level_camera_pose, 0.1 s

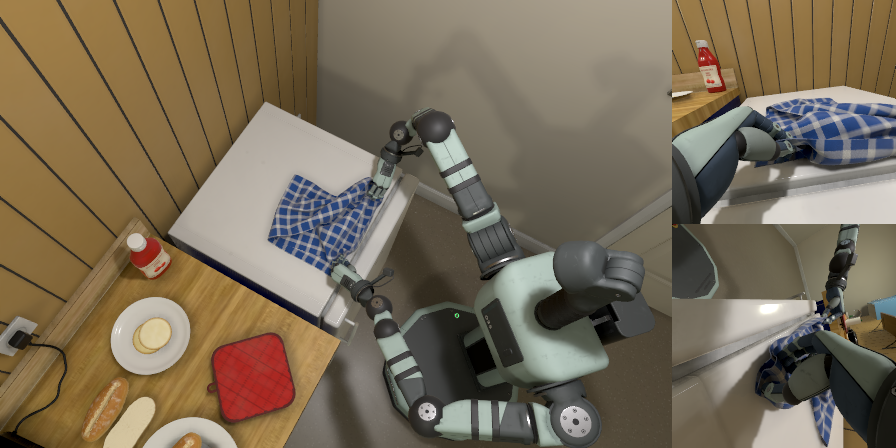R 190 1402 713, -27 96 2, -20 -3 -98, 38, tips 12 14 104, 18 65 105, 3 64 105, -11 59 102. L 83 1380 473, -1 65 76, 94 27 -22, 0, tips 11 -39 104, 18 -44 106, 3 -36 103, -11 -38 102. Camera 1417, 4 92 39, 100 -5 0
R547851428473596502480497402038t500500500i500500500m500500500r500500500 L521845368499565576594527478000t500500500i500500500m500500500r500500500

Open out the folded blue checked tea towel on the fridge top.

R548851428473596502480497402038i500498500m500501500r500503500 L520845368499565576594527478001t504482492i498516493m501502499r500499500
